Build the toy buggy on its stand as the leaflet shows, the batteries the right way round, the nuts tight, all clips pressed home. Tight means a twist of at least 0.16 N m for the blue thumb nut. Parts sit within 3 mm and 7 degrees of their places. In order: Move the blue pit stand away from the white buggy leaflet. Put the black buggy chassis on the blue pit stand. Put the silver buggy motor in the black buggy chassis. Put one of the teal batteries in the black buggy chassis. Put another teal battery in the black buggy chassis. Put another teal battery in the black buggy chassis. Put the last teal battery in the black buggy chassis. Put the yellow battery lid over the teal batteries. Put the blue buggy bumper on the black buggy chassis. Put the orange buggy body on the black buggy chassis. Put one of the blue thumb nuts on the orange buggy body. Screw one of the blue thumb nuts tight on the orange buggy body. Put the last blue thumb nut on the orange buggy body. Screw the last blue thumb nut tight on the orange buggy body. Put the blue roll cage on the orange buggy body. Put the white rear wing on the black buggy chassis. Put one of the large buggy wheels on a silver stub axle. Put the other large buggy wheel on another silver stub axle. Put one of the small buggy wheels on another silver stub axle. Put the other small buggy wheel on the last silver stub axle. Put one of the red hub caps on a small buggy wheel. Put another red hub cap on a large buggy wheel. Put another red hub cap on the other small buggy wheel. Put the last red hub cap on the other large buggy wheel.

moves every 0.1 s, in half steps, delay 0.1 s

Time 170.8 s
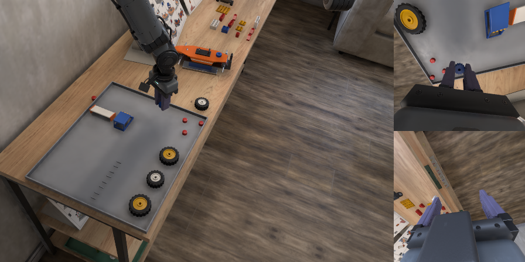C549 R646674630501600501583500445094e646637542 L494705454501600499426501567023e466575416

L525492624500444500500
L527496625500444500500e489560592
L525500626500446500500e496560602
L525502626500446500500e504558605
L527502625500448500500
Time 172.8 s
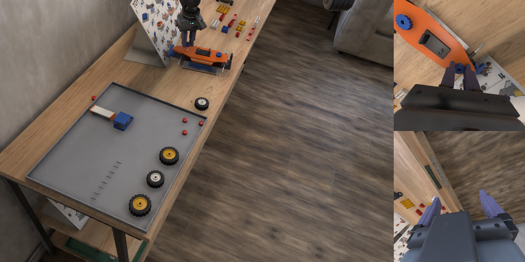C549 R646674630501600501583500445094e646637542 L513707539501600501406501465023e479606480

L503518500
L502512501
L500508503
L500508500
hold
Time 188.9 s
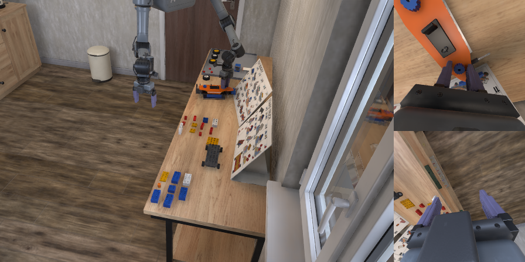C538 R445729597499600499408500539094e429692683 L560766710500600499566501575035e562681784

hold
hold
L500500500500502500500
L500500500500536500492
L500500500500580500500
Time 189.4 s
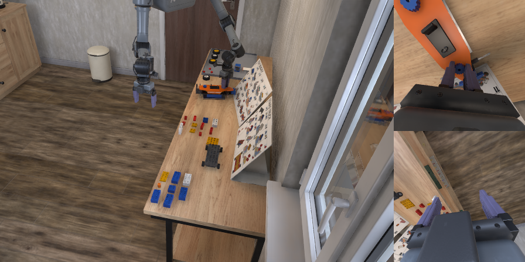C538 R445729597499600499408500539094e429692683 L560766710500600499567501575024e562681784

L500500497500602500500
L500502497500604500500
L500502497500604500500
L500502497500606500500
L500502497500606500500e533470486
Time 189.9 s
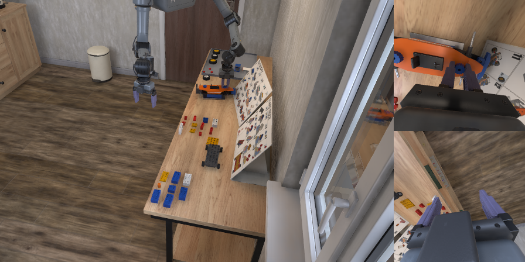C538 R445729597499600499408500539094e429692683 L560766712499600500598501483023e572673781

L499502499500606500500
L499500499500606500500
L499500499500606500500
L499500499500606500500
L499502499500606500500
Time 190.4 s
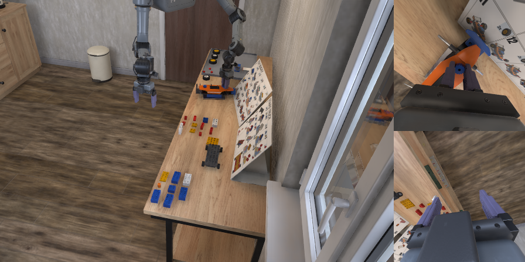C538 R445729597499600499408500539094e429692683 L562766712499600501536501407023e579666777

L499502499500606500500
L500502500500606500500
L500502500500606500500
L500502500500606500500
L500500500500606500500
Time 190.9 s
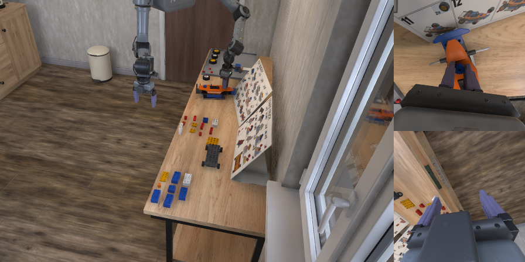C538 R445729597499600499408500539094e429692683 L563766711500600501438501421023e583658772

L500500500500606500500
L500500500500604500500e511468471
L500500500500604500500
L500500500500606500500
L501500501500606500500
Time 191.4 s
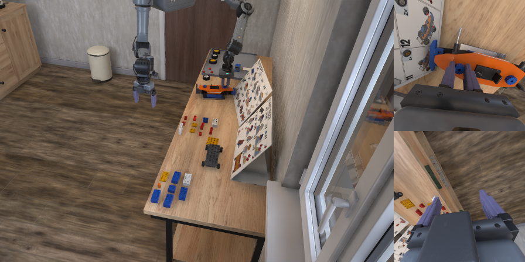C538 R445729597499600499408500539094e429692683 L562766710501600501401501512023e586650764

L501502501500606500500
L500502500500606500500
L500502500500606500500
L500502500499606499500
L500502500499606499500
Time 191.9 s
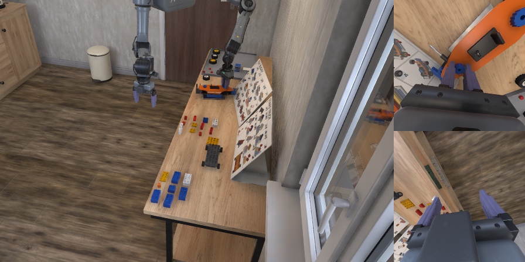C538 R445729597499600499408500539094e429692683 L561766709501600499450501587023e587643757

L501502501500602500500
L503502500500568500500
L503502500501526499500
hold
hold
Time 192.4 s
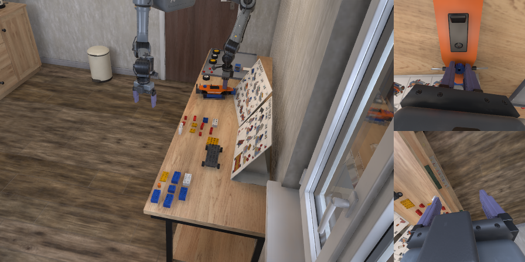C538 R445729597499600499408500539094e429692683 L560766710500600499520501598023e586637751

L500500500500500500500
hold
hold
hold
L500500500500500500514
L500500500500500500511
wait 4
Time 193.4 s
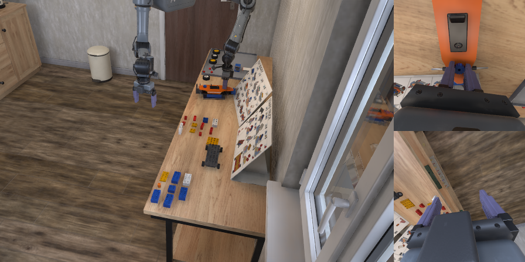C538 R445729597499600499408500539094e429692683 L560766710500600499520501598037e586637751

L500500500500488500500
L500500500500448500500
L500500500500410500500
L500502500500396500500
L500502500500394500500
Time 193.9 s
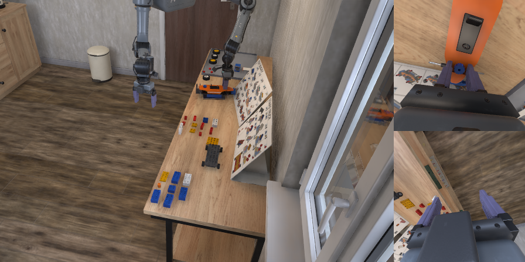C538 R445729597499600499408500539094e429692683 L561766709501600499473501596034e587642756

L501500501500394500500
L501500501500394500500
L500500500500394500500
L499500499501396499500
L499500499501396499500
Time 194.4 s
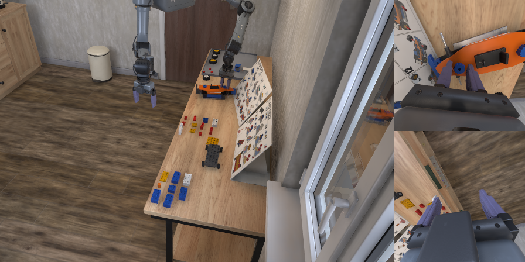C538 R445729597499600499408500539094e429692683 L562766710501600500404501526034e586651765

L500500500500394500500
L501500501500394500500
L500500500500394500500
L499500499500394500500
L500500500499394499500
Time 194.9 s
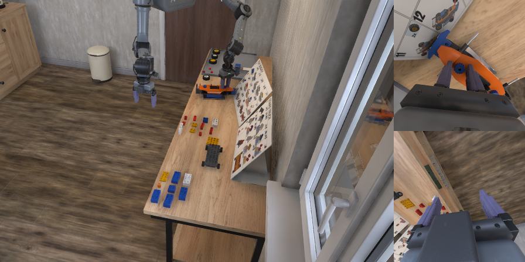C538 R445729597499600499408500539094e429692683 L563766711500600502428501431034e583659772

L500500500499396499500
L499500499500396500500
L499500499501394501500e484522512
L500500500500394500500
L500500500500394500500
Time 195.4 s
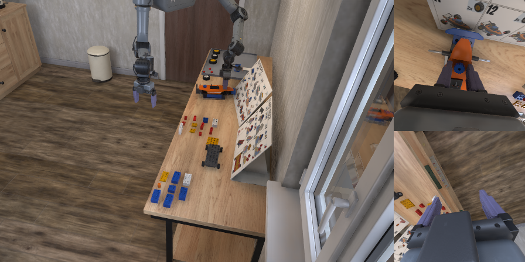C538 R445729597499600499408500539094e429692683 L562766712499600501522501402034e578666778

L500502500500394500500
L501500499500394500500
L500500500500394500500
L500500500500394500500
L500500500500394500500
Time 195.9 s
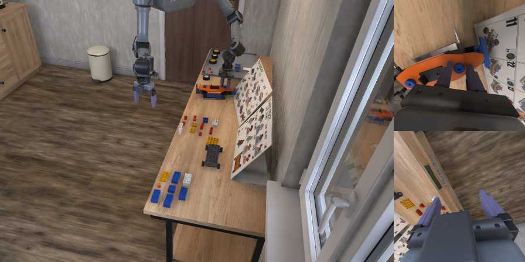C538 R445729597499600499408500539094e429692683 L560766712498600499595501469034e571674782

L500500500500396500500
L499500499500396500500
L499500501500394500500e469522504
L499500501500404500500
L500500500500444500500
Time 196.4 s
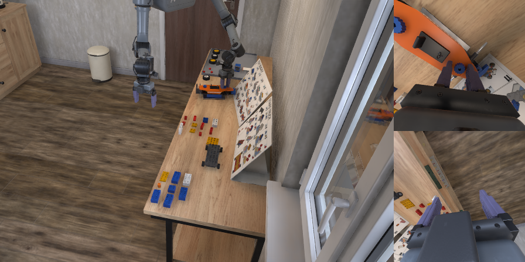C538 R445729597499600499408500539094e429692683 L560766710499600498582501557034e564679784

hold
hold
L500500500500500500481
hold
L500500500
hold
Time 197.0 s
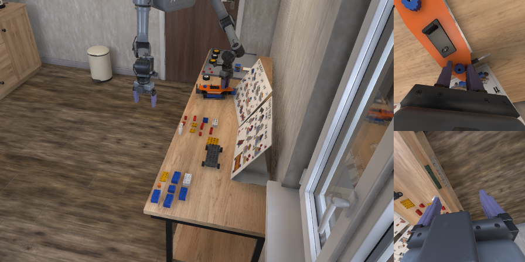C538 R445729597499600499408500539094e429692683 L560766710500600498566501575034e561681785

hold
hold
hold
L500500500500530500500
L501500499500574500490
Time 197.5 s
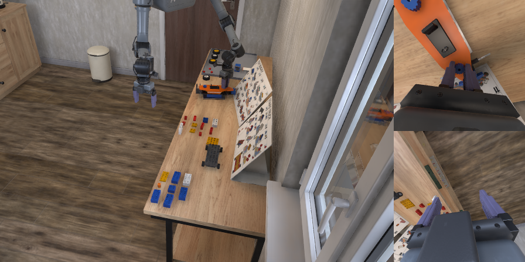C538 R445729597499600499408500539094e429692683 L560766710500600498568501573023e561681785

L501500499500598500500
L501500499500604500500
L501500499500606500500
L501500499500606500500
L501500499500606500500
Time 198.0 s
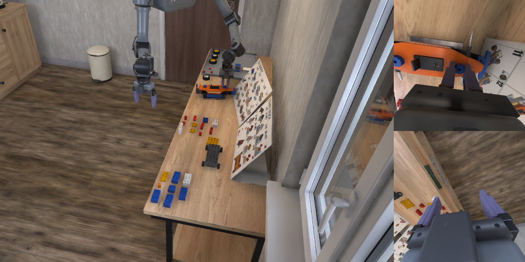C538 R445729597499600499408500539094e429692683 L560766712498600499597501476023e571674782

L500500500500606500500
L500500500500606500500
L500500500500606500500e528470483
L500500500500606500500
L500500500500606500500
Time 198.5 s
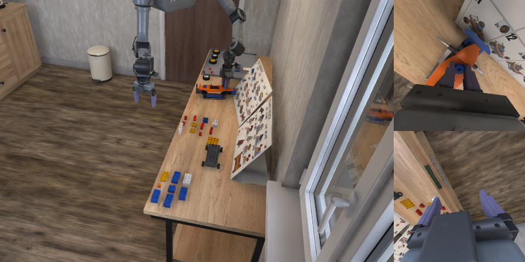C538 R445729597499600499408500539094e429692683 L562766712499600501530502405023e578666777

L499500501500606500500
L499500501500606500500
L499500501500606500500
L499500501500606500500
L499500501500606500500
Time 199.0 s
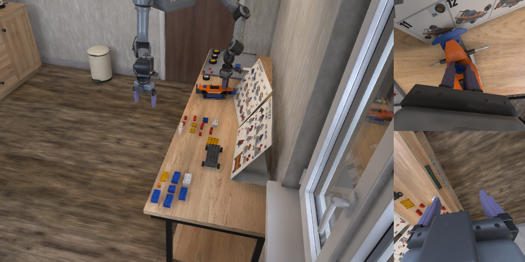C538 R445729597499600499408500539094e429692683 L563766711500600502434502425023e583659772

L500500500500606500500
L500500500500604500500
L500500500500604500500e513466472
L500500500500606500500
L501500499500606500500
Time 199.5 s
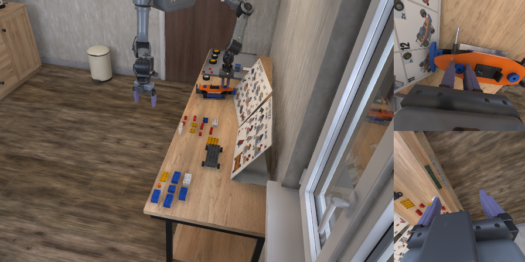C538 R445729597499600499408500539094e429692683 L562766710502600501402501518023e586651765

L503502500500606500500
L503502500500606500500
L503502500500604500500
L503502500500604500500
L503502500500606500500
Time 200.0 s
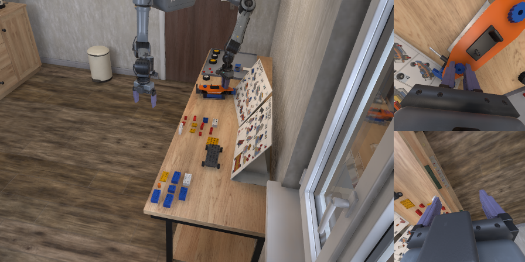C538 R445729597499600499408500539094e429692683 L561766709501600499455501589023e587644758

L501502499500606497500
L501502499500578497500
L503502497501532499500
L503502497500506500500
hold
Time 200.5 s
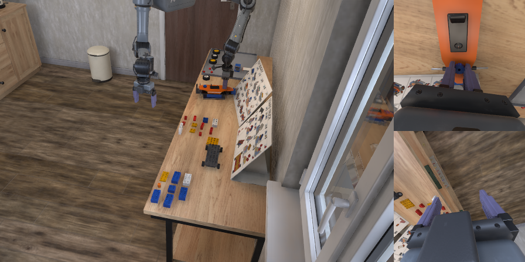C538 R445729597499600499408500539094e429692683 L560766710500600498520502598023e586637751

L501500499500500500500
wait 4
L500500500500500500500
hold
hold
hold
L500500500500500500514
L501500499500500500511
hold
L500500500
